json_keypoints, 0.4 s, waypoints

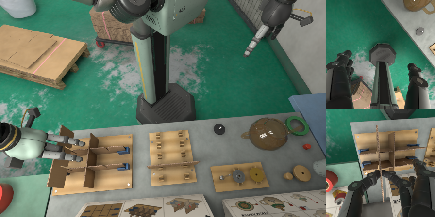R 200 -683 177, 7 9 -99, 64 76 11, 0, tips 0 -8 144, 23 79 145, 0 7 146, -23 77 145. L 405 67 270, 0 0 -100, 0 -100 0, 126, tips 0 76 145, 23 -74 147, 0 -74 147, -23 -74 147. Base. Camera 520 -529 673, -35 34 -87, 70 71 -1
{"right": {"points": [191.3, -693.6, 296.4, 193.4, -690.4, 176.1, 206.1, -675.1, 178.4], "thumb": [0.0, -7.5, 144.2], "index": [23.0, 78.8, 144.7], "middle": [0.0, 7.3, 145.8], "ring": [-23.0, 77.2, 145.0]}, "left": {"points": [405.1, 66.9, 389.9, 404.9, -5.9, 269.7, 404.8, 140.2, 270.0], "thumb": [0.0, 75.7, 144.9], "index": [23.0, -74.1, 146.5], "middle": [0.0, -74.1, 146.5], "ring": [-23.0, -74.1, 146.5]}, "base": [0.0, 0.0, 0.000]}

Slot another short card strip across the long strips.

{"right": {"points": [193.4, -694.2, 290.3, 193.2, -692.6, 169.9, 206.0, -677.3, 171.7], "thumb": [0.0, 6.3, 137.3], "index": [23.0, 79.0, 144.6], "middle": [0.0, -14.4, 133.9], "ring": [-23.0, 77.3, 144.9]}, "left": {"points": [405.3, 67.1, 389.8, 405.0, -5.9, 269.8, 405.0, 140.2, 269.8]}, "base": [0.0, 0.1, 0.000]}
